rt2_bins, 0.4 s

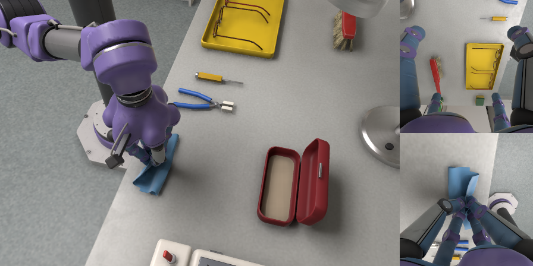R 662 -456 26, 5 2 -100, -90 44 -3, 1, tips 0 -10 181, 11 1 184, 1 10 184, -11 -2 184. L 736 -40 298, 0 0 -100, -42 -91 0, 195, tips 0 110 179, 110 0 179, 0 -110 179, -110 0 179. Camera 952 -718 622, -33 49 -81, 84 55 0

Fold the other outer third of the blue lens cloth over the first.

0 137 131 129 130 120 128 193 128 97 132 167 128 133 128 166 133 89 128 133 128 128 128 128 128 128 0 128 128 128 128 128 128 128 128 128 128 128 128
